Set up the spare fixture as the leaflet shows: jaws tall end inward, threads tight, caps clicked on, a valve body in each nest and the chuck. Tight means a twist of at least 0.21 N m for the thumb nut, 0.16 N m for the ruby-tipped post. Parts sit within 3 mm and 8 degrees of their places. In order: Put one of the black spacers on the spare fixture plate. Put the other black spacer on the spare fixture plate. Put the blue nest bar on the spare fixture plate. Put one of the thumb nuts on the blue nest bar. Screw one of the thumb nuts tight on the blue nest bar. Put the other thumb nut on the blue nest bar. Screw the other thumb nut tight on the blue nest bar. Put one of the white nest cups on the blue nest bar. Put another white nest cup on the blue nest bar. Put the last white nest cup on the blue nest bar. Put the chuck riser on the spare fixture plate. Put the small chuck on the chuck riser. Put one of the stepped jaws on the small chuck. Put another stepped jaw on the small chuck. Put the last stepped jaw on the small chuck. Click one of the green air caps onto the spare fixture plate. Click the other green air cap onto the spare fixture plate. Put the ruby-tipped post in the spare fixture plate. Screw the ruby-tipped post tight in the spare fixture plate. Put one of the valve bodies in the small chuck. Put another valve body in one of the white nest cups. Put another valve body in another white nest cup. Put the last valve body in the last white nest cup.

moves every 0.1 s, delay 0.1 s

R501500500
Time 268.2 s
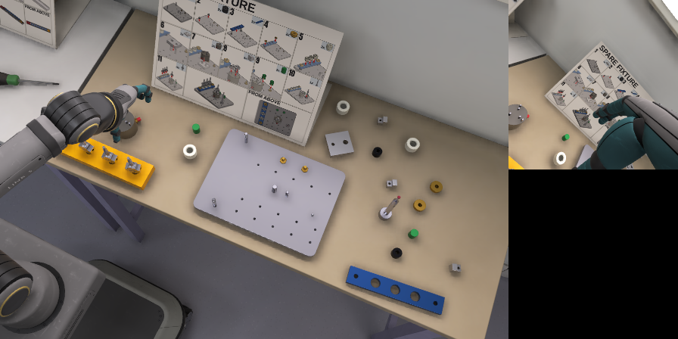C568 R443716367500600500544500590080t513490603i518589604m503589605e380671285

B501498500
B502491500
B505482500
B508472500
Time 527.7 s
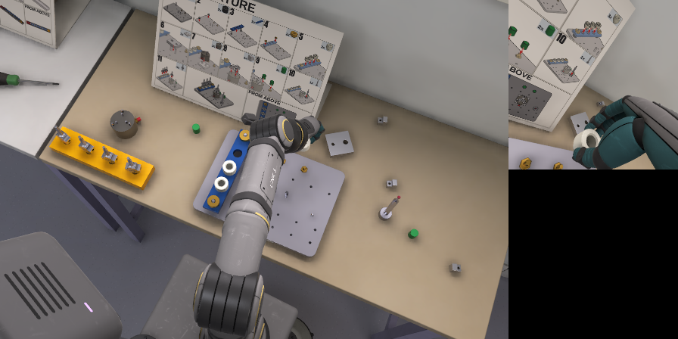C568 R527749369500600500580500560022t514523605i518558605m503558605e494679277

R455509505500523500500
R455509505500523500500
R456509505500523500500
R457508504500522500500
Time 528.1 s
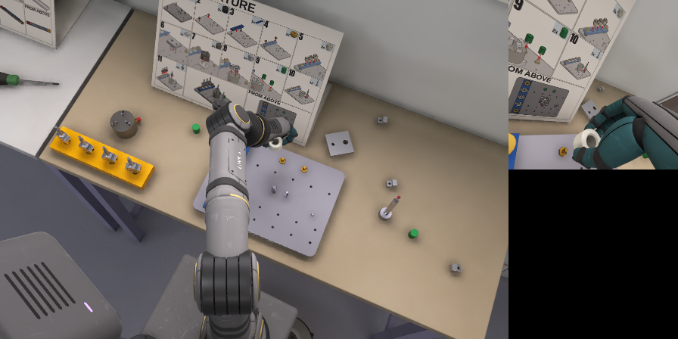C568 R510752371500600500594500534022t514523605i518558605m503558605e493680286

R459507504500521500500
R464509503500519501500
R470512503500516501500
R480517502500511501500
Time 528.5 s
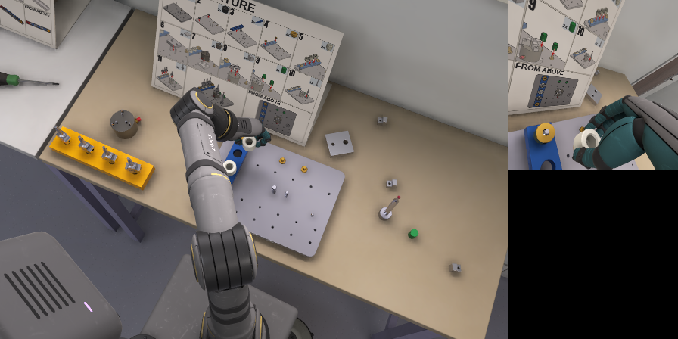C568 R498754372500600500599500513022t514523605i518558605m503558605e491682293

R488520501
R496519500
R500516500
R501510500
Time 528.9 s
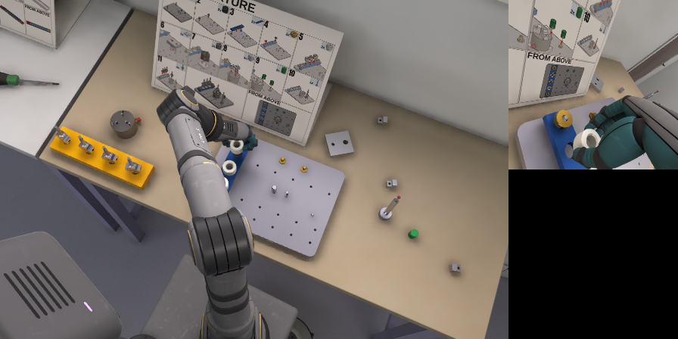C568 R493760372500600500600500504022t514523605i518558605m503558605e490685299

hold
hold
hold
hold
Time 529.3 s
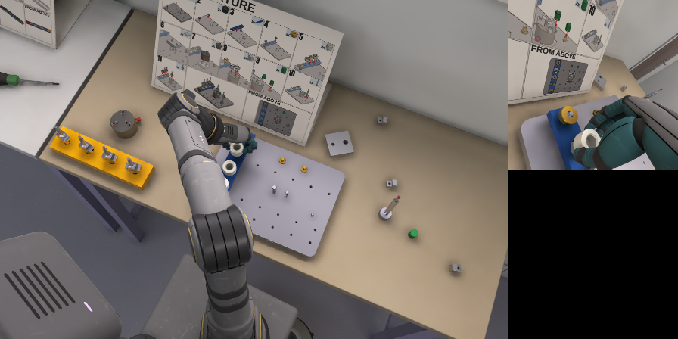C568 R493762372500600500600500504022t514523605i518558605m503558605e490685300

R502500499502500501500
R502501499504500501500
R502502498
R502502499
R502503500
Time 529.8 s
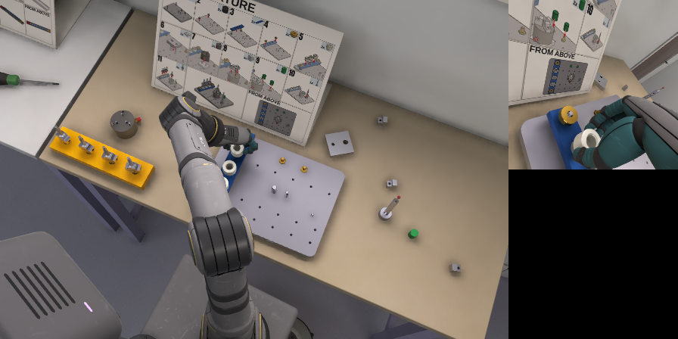C568 R493763372499600503600501504022t514523605i518558605m503558605e490685298

R502503500
R501504500
R501504500
R501506500
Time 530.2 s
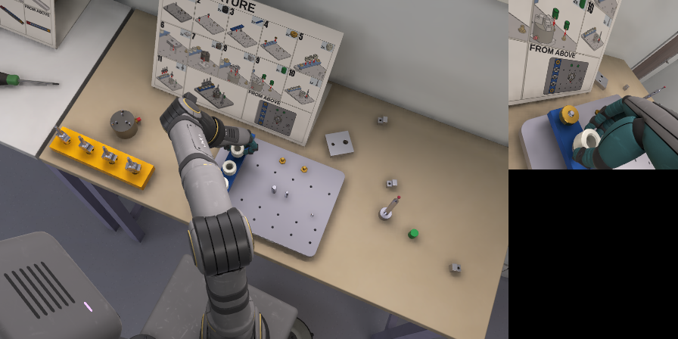C568 R493764372499600504600501504022t514523605i518557605m503558605e490685298

R501505500
R501505499
R501504499
hold
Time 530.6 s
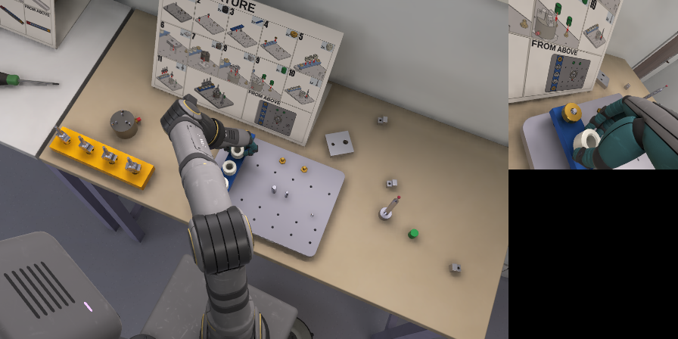C568 R493766372499600504600501504022t514523605i518557605m503558605e490685299

R501502500
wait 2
Rt498502499i499500500m501500500
Rt499501500i499500500m500500501
Rt501500500i500501500m500501500
Rt500499500
Rt500499500i501502500m500501499
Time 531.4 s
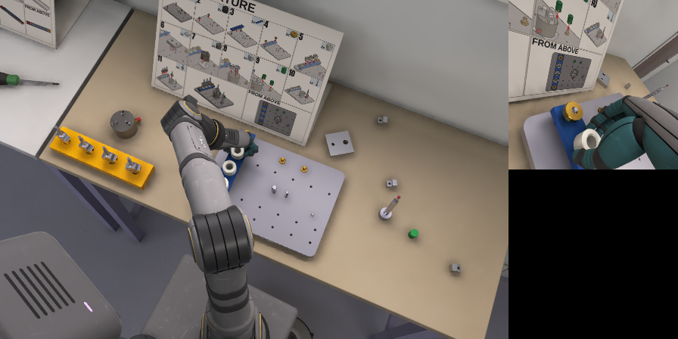C568 R493767372499600504600501504026t515521605i518559605m503559605e490685299

Rt500498500i500502500m500502500
Rt500493500i500506500m500506500
Rt499490499i500509500m500509500
Ri500506500m500507500
Rm500503500
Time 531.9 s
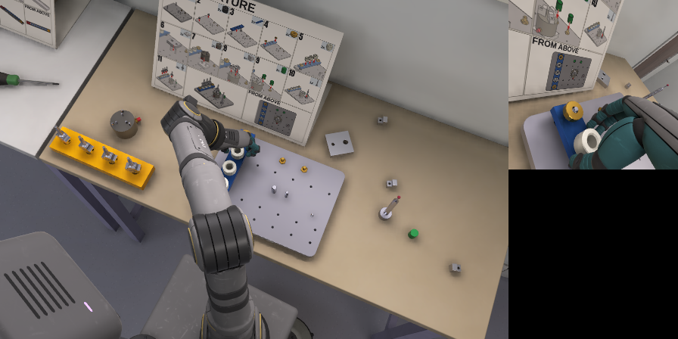C568 R493767372499600504600501504043t514512605i518567605m503568605e490685299

Rt499498500i500501500
Rt499500500
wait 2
R501495500t500496500i500504500m501504500
R501491500t500491500i500510500m501509500
R501483500499499500500t500486500i500514500m500514500
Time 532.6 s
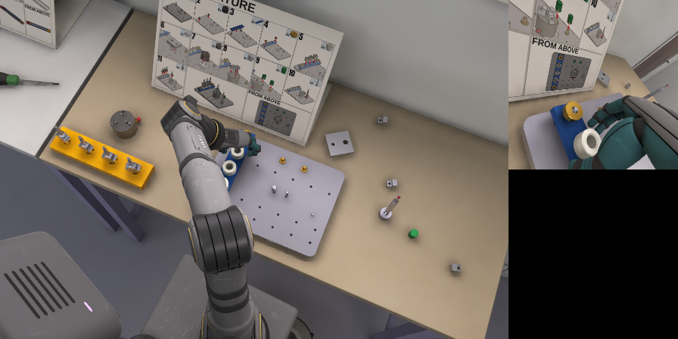C568 R493766372499600504600501504049t513509604i518570605m503570605e490685299

R502478500t500487500i500513500m500513500
R508473500499498500500
R517472500499498500500
R531477499499497500500
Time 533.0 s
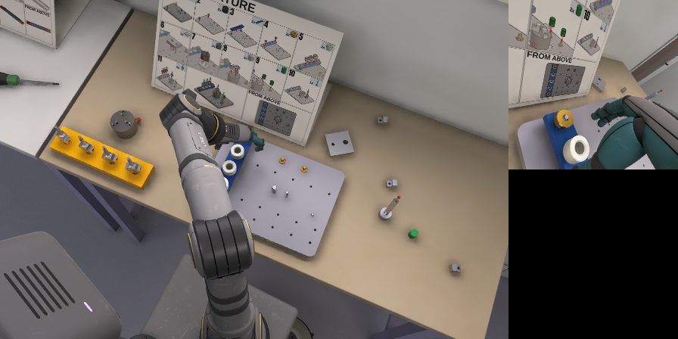C568 R494759372499600503600501505077t513494604i518585605m504584605e490684297

R543483499499497499500
R552489500499497499500
R557491501499497499500
R560494502499496500500
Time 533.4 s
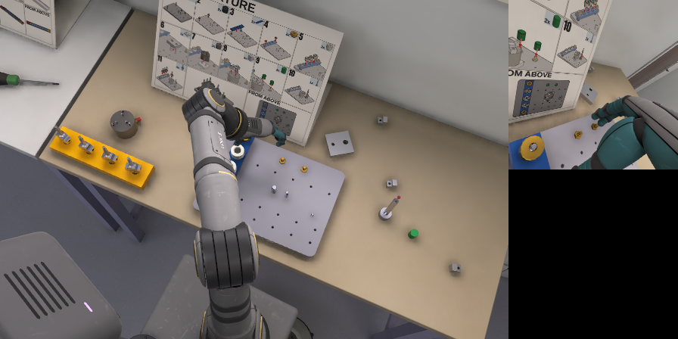C568 R507754372499600501600500509078t513494604i518585605m504585605e492682293

R561498503499496500500
R560504506500496500500
R558509510500496499500
R556513514500496499500
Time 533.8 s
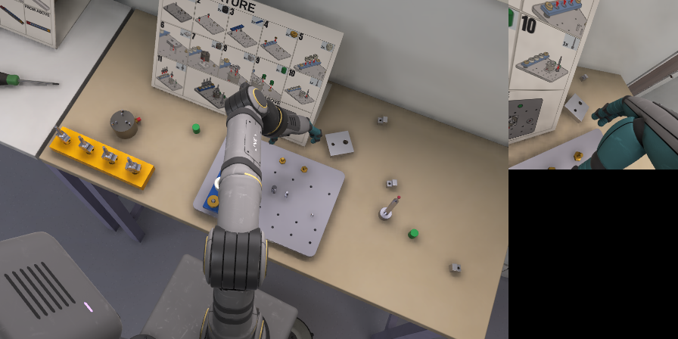C568 R526753373499600500599501513078t513494604i518585605m504585605e496682292

R555516516500496499500
R553517517
R550519517500497500500
R542522515e521514520
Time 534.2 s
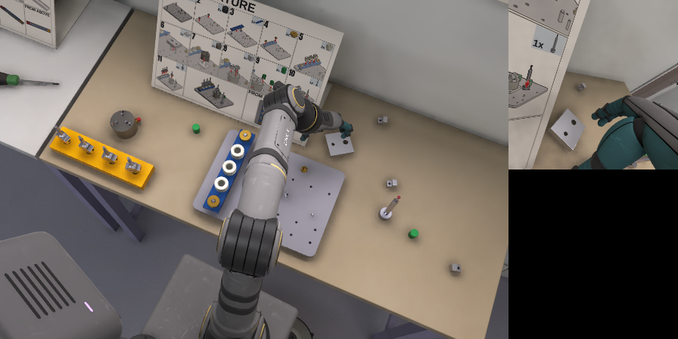C568 R544758379500600500599500517078t513494604i518585605m504585605e501685298

R533525512501497500500
R520527507
R510527504
R504523501
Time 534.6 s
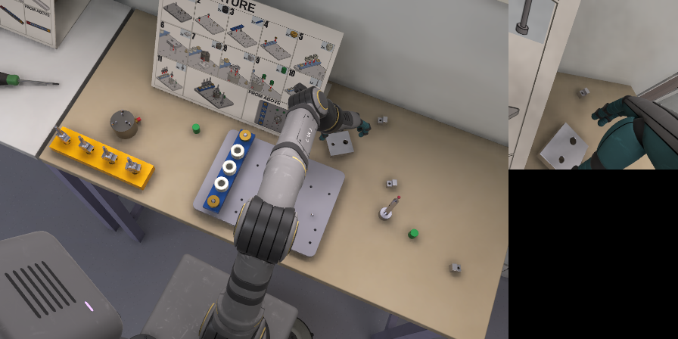C568 R554766382499600500598501520078t513494604i518585605m504585605e507689304

R501517501
R500511500
hold
hold
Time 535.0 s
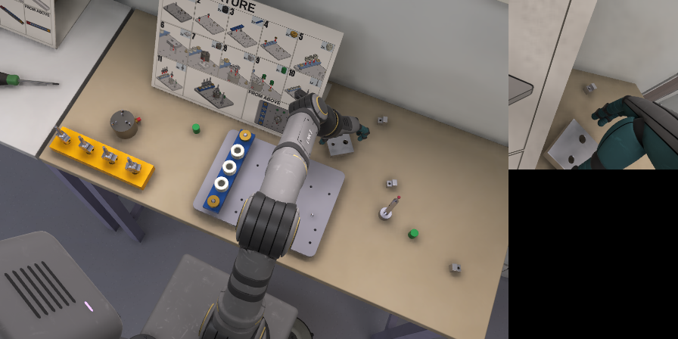C568 R554772383500600500598500520078t513494604i518585605m504585605e508691307

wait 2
R501502499
R501505499500501499500
R501509499
R500512499499501499500
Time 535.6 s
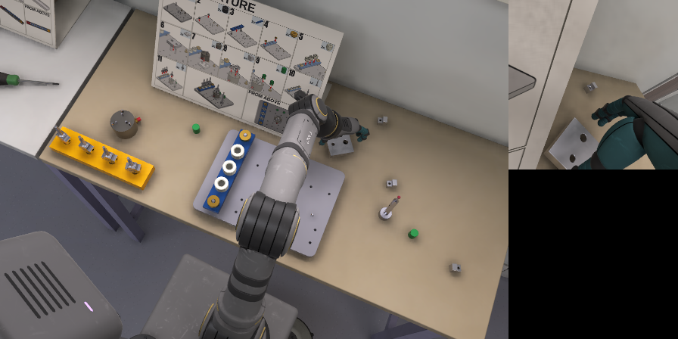C568 R554773382500600500598500520078t513494604i518585605m504585605e508691307

R500512499
R500511499
R500508500
R500506500
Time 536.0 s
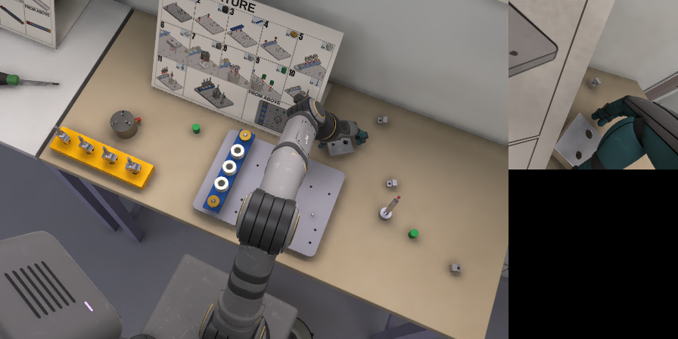C568 R554777382501600500598499519078t513494604i518585605m504585605e508693308

hold
hold
hold
hold
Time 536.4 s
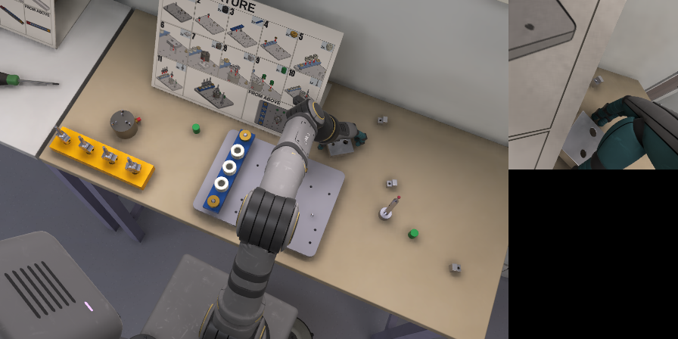C568 R554778382501600499598499519078t513494604i518585605m504585605e508693309

Rt502510500i500499500m500487500
Rt502512500i500497500
Rt502513500i500497500m500489500
Rt501510499i500495500
Rt501509499i500494500m500495500
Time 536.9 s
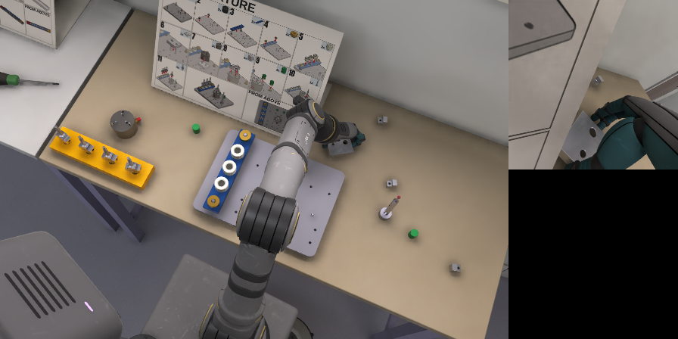C568 R554778382501600499598499519059t515505605i518582606m504573605e508693309

Rt502514499i500494500m500493500
Rt502517499i500494500m500491500
Rt501520498i500494500m500488499
Rt500521498i500492500m500487498
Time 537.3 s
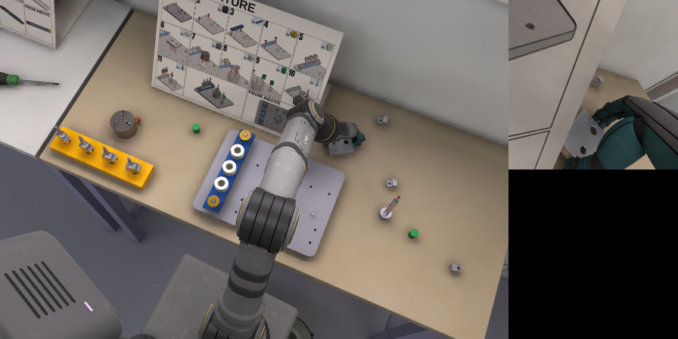C568 R554778382501600499598499519053t517510605i518576606m503574606e508693309

Rt499522497
hold
hold
R501496499
R501492499
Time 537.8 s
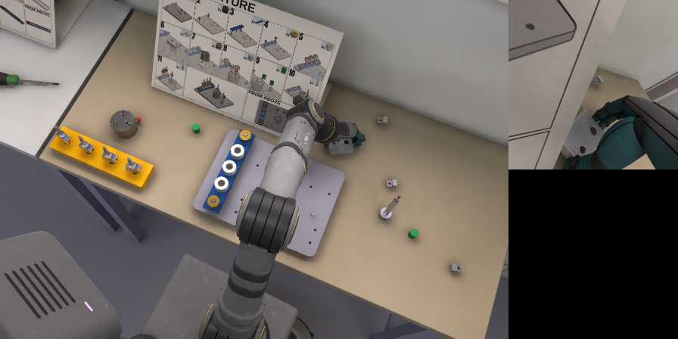C568 R554778382501600499598499519052t517510605i518576605m503574606e508693309

R500485498500499500500
R500478498500497500500
R499471497500495500500
R498468496500492501500
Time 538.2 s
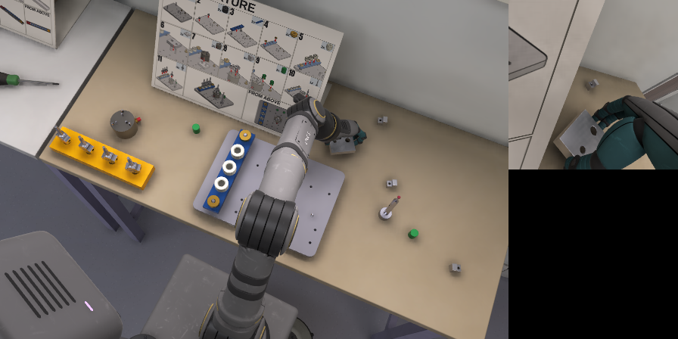C568 R554773382501600499598499520052t517510605i518576605m503574606e507692307

R495470495500488501500
R494475493500483500500
R491482491500479500500
R490487490500477500500
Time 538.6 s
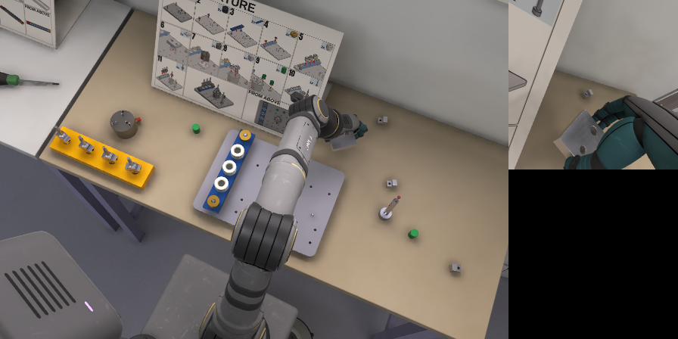C568 R553764380500600500594500534052t517510605i518576605m503574606e506687301

R489492489500476500500
R489495490500476500500
R489498489500476501500
R488499490500476501500
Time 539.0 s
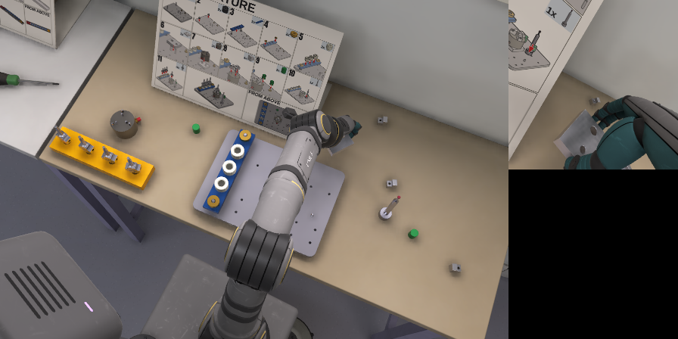C568 R548762376501600500580500560052t517510605i518576605m503574606e504683291

R489499489500476501500
R489499490500476500500
R489499490500476500500
R489499490500476500500
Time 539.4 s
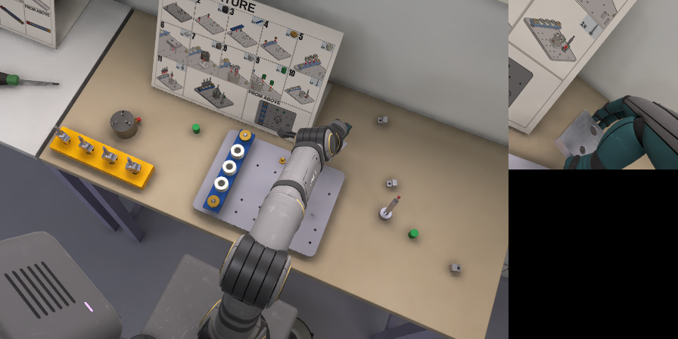C568 R545762373500600500563500577052t517510605i518576605m503574606e503681287

R489499490500476500500
R490499489500476500500
R490499489499475500500
R490499490500475501500
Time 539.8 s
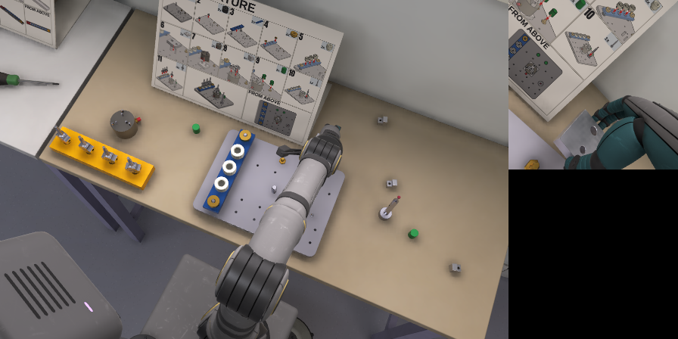C568 R541762369501600500538500593052t517510605i518576605m503574606e501680281

R489499490500475501500
R489499491500475501500
R489499490500475500500
R489499490500475500500
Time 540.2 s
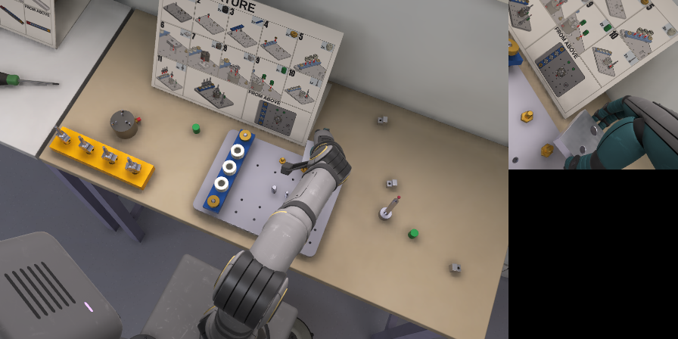C568 R537762366500600499511501599052t517510605i518576605m503574606e501680280

R489499490500476500500
R489499490500476500500
R489499490500476500500
R490499489500475500500
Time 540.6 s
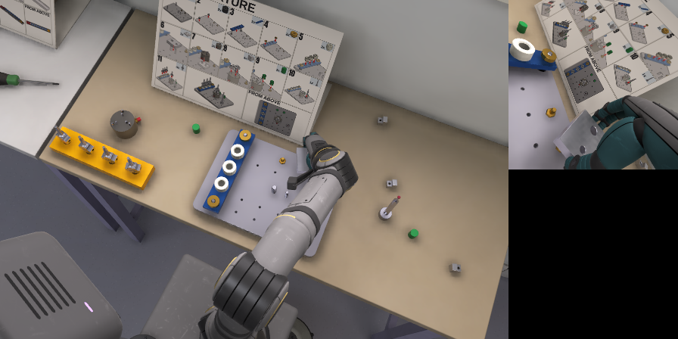C568 R534761363501600500487500599052t517510605i518576605m503574606e501679279

R490499489500475501500
R489499489500475501500
R489499490500476501500
R489499490500476500500
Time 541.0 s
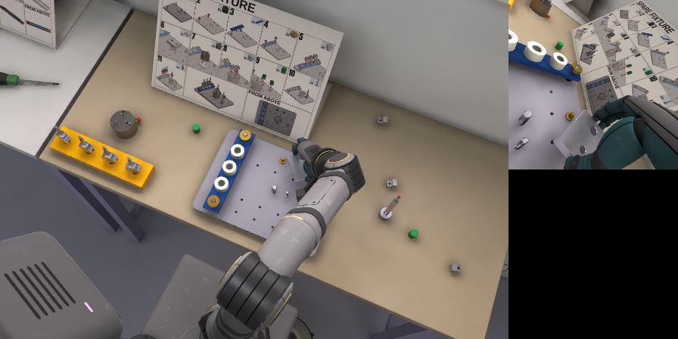C568 R530761359500600500460500592052t517510605i518576605m503574606e502680279

R489500490500476500500
R489500489500476500500
R489500490499476500500
R489499490499476500500
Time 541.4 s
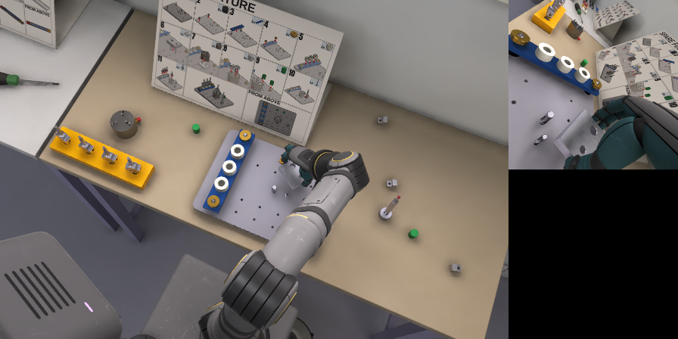C568 R526761356500600500434500575052t517510605i518576605m503574606e505680280

R489499490499476500500
R489499490500476501500
R489499490500477501500
R490499491500478501500
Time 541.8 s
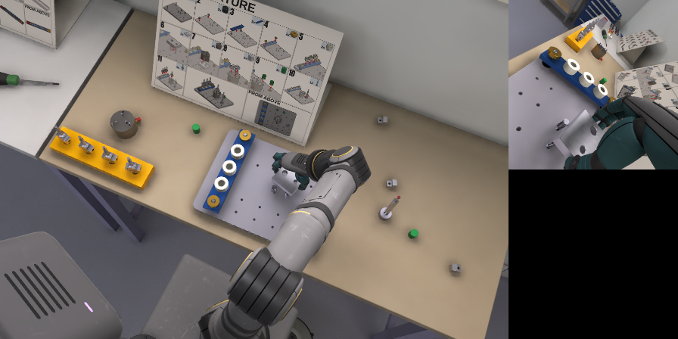C568 R522761352500600500417500555052t517510605i518576605m503574606e507681281

R491500492500480500500
R492501493500482500500
R493505494500486500500
R495508495500489500500e509503501
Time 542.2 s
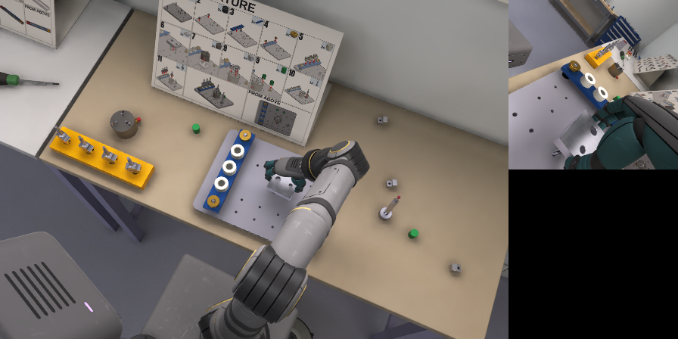C568 R520761350500600500408500538052t517510605i518576605m503574606e508681282

R497511497
R499511498
hold
R500504500
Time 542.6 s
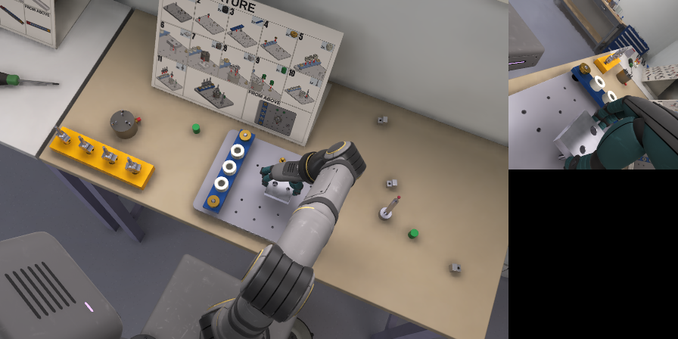C568 R518765349500600500405500531052t517510605i518576605m503574606e510682283

hold
hold
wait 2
R501500500501500500500
R501500500502500500500
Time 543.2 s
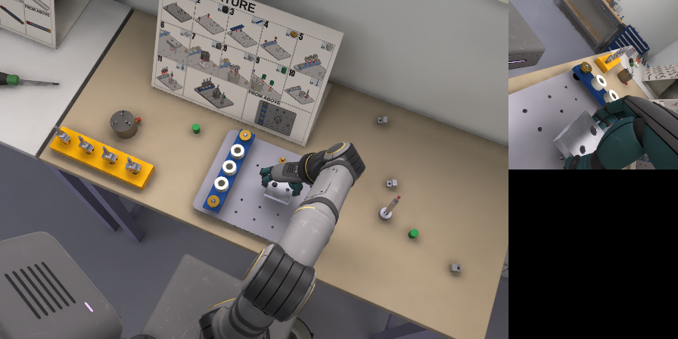C568 R518766349500600500405500531052t517510605i518576605m503574606e511682283

R501501500
R500502500502499500500
R500502500
R500503500
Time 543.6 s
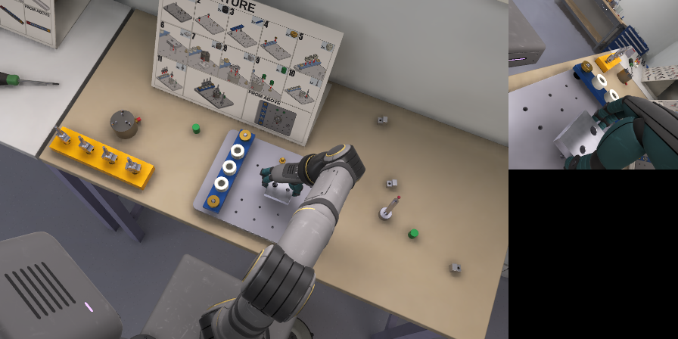C568 R518766349500600502405500531052t517510605i518576605m503574606e511682283

R501503500
R501503500
R501503500
R500503500
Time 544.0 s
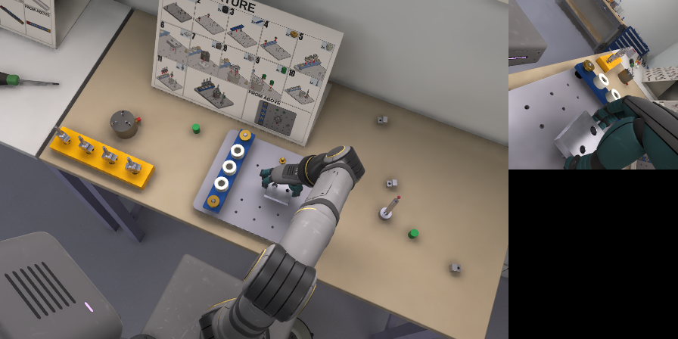C568 R518767349500600503405499530052t517510605i518576605m503574606e511682283

hold
hold
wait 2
R501501500
R501502500500501500500
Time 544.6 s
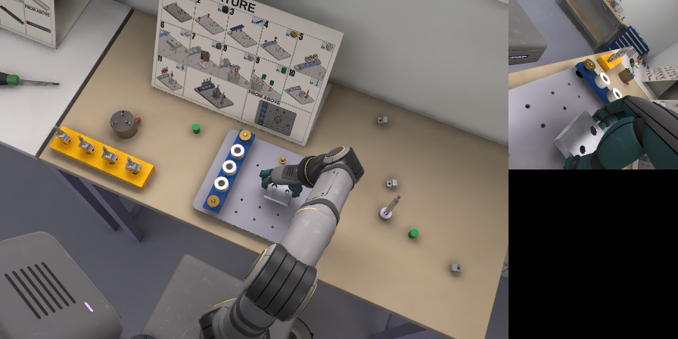C568 R518768349500600503405500530052t517510605i518576605m503574606e512683283

R501504500
R501505500
R500506500
R500507500
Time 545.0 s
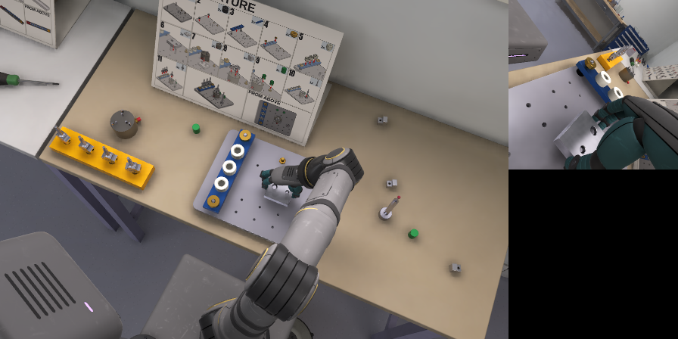C568 R518769349500600503405500531052t517510605i518576605m503574606e512683283

R500507500
R500506500
R500506500
R500505500
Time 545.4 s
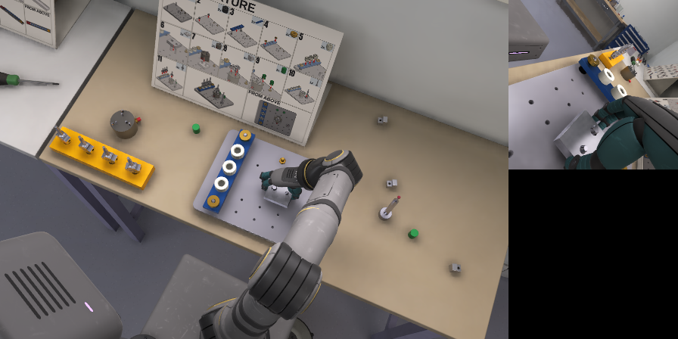C568 R518772349500600503405500531052t517510605i518576605m503574606e513683284

R500504500
R501503500
hold
R501501500
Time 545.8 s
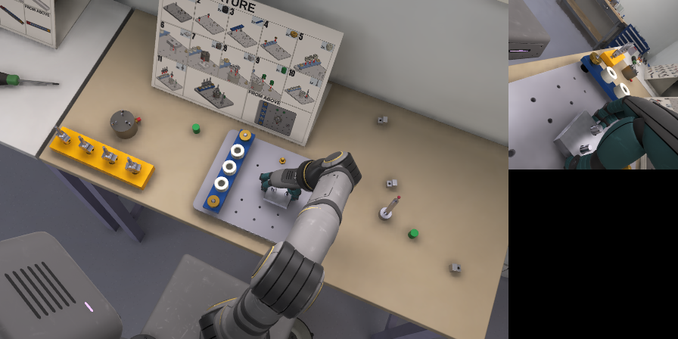C568 R518773349500600503405500531052t517510605i518576605m503574606e514684284

hold
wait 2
Rt497501499i500494500m501497499
Rt499500500i500498500m500499500
Rt501500500i500501500m500501500
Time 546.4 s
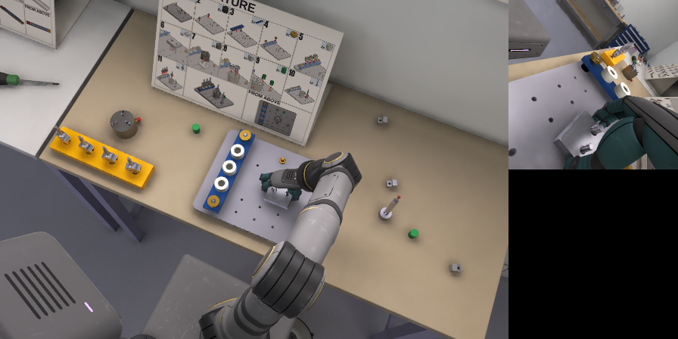C568 R518774349500600503405499531054t517509605i518575605m503574605e514684284

Rt501501500i500502500
Rt501500500i500503500m500502500
Rt500499500i500503500m500502500
R500500500t499493500i500505500m500506500
Rt497487500i500507500m500509500
Rt497489500m501506500
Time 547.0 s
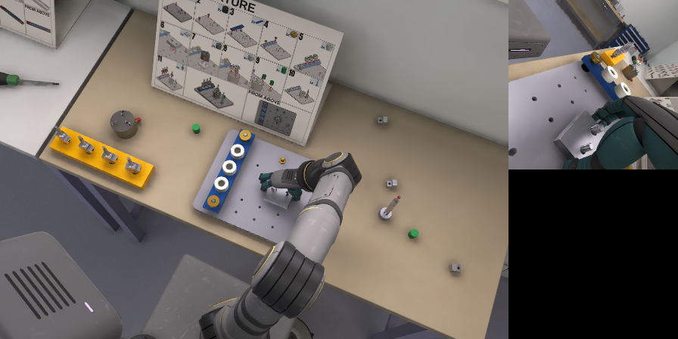C568 R518774349500600503405500531064t517504605i518582605m503580606e514684284

Rt497494499i500501500
Ri500498500
hold
Rt499499500
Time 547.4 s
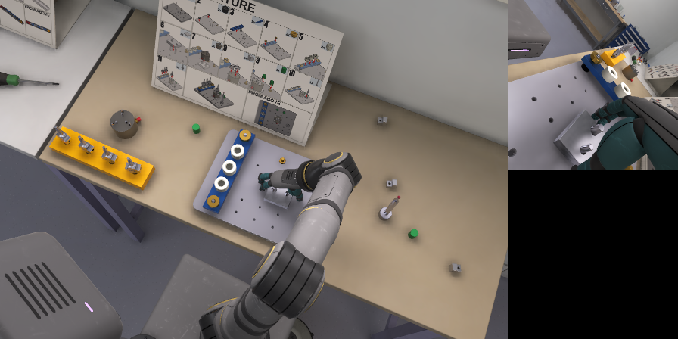C568 R518774349500600503405500531075t514496604i518583605m504584606e514684284

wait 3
R501496500t500498500i500502500m500501500
R501491500
R501484500
R500478501
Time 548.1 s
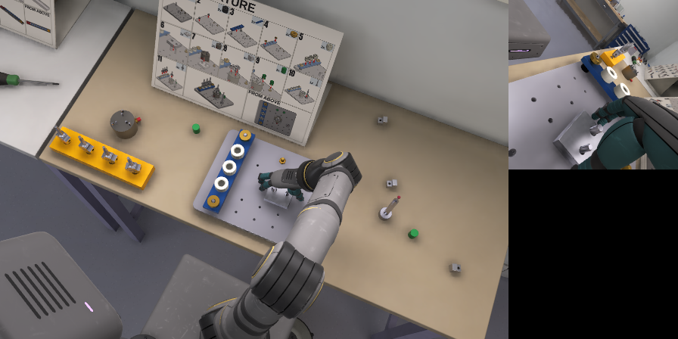C568 R518773349500600503405500531079t513493604i518585605m504585606e514684284

R499471501499501501500
R496466503
R488464506
R477465511499502500500
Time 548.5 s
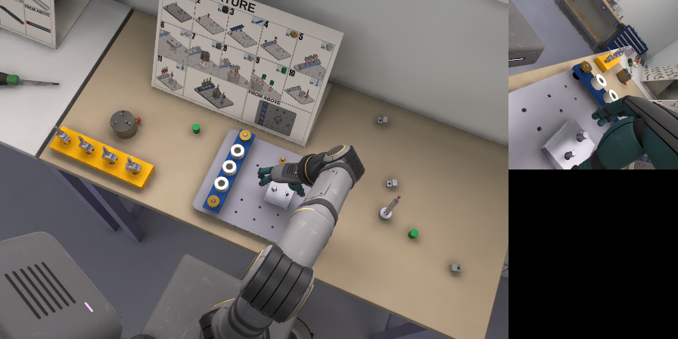C568 R518764349500600502405499532080t513493604i518586605m504585606e510682282

R465472517
R456479521499502500500
R452486523
R450489524500502501500
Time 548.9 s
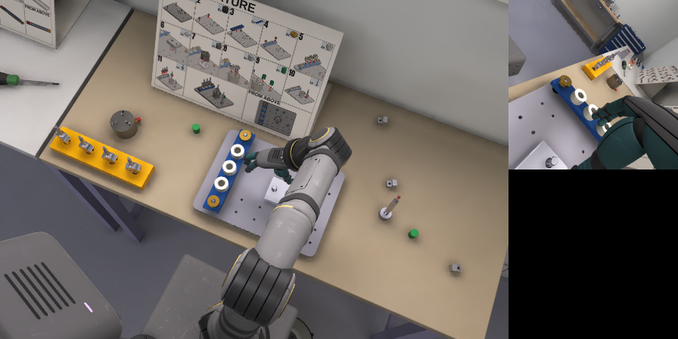C568 R507754355501600501406500534080t513493604i518586605m504585606e502680281

R449490525500503501500
R449491525
R448492525500502500500
R448495524500502500500
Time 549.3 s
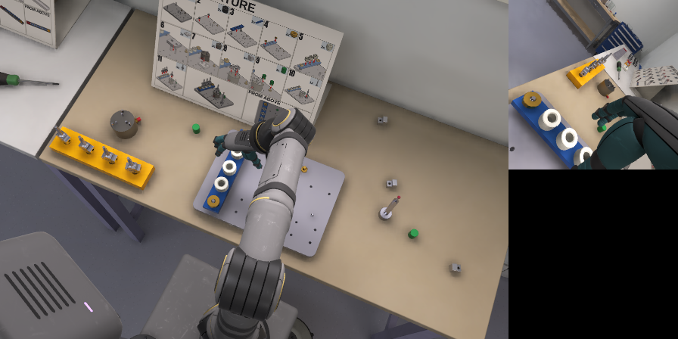C568 R492751362500600501407500536080t513493604i518586605m504585606e501680282

R448497525500502500500
R448499525500503501500
R448501526
R449503526500503501500
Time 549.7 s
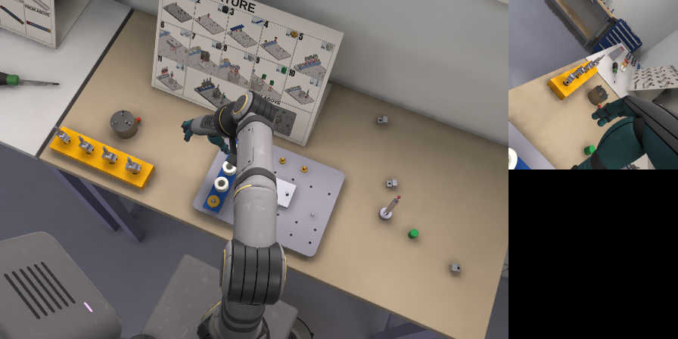C568 R475750370501600500407501538080t513493604i518586605m504585606e502681287

R449504526
R448504526500502500500
R448504526501502500500
R447505525501502500500
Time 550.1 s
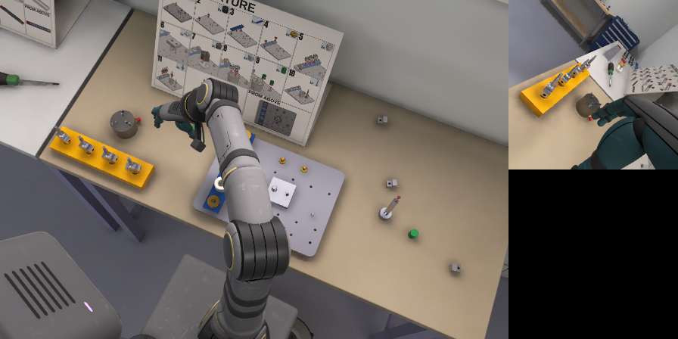C568 R456751379500600499409501540080t513493604i518586605m504585606e502686300

R448506524
R448506523501502500500
R450506522
R453507521501502500500
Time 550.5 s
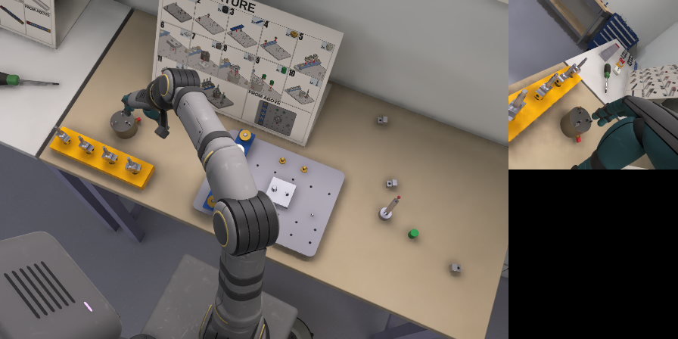C568 R438753387500600499409501542080t513493604i518586605m504585606e496692311

R460513518
R469519514
R482524509
R492524504
